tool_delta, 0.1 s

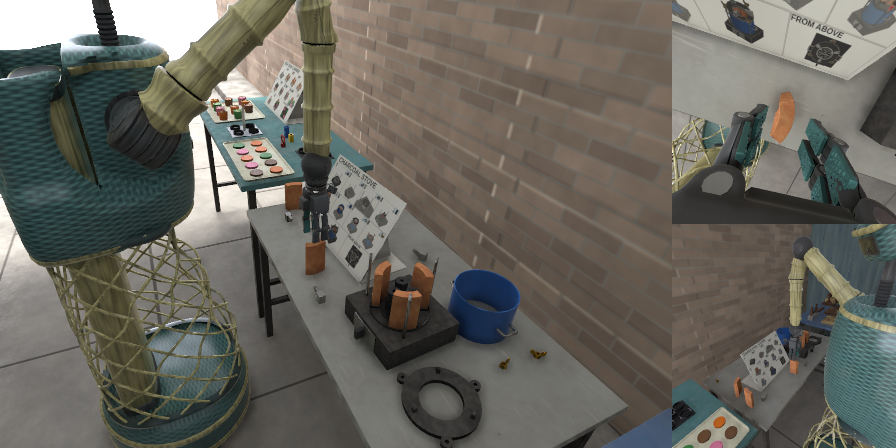R -39 730 1090, 0 100 0, 49 0 -87, 52. Base. Camera 892, 2 54 84, 100 -3 0

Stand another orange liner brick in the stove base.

R500501527500500500500 B500500500
